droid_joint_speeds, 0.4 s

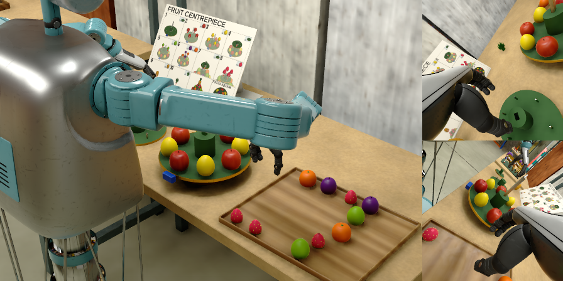R joints 93 70 -111 99 123 -49 -70, 414 -305 999, 0 0 -100, 18 98 0, 63, tips 15 8 124, 21 86 125, 4 86 125. L joints 44 62 -49 116 58 -59 18, 459 255 1015, 0 0 -100, -87 49 0, 70, tips 15 -4 125, 21 -89 125, 4 -89 125. Torso joints 406. Base. Camera -697 -1176 1897, 62 60 -51, 69 -73 -2

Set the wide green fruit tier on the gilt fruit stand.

[-0.04, 0.63, 0.02, 0.18, -0.12, 0.06, 0.12, 0.34, 0.000, 0.000, 0.000, 0.000, 0.000, 0.000, 0.000, 0.000, 0.000, -0.18, -0.08, -0.09, -0.04, -0.48, 0.06, 0.52, 0.27, 0.000, 0.000, 0.000, 0.000, 0.000, 0.000, 0.000, 0.000, 0.000, -0.004, 0.000, 0.000, 0.000]
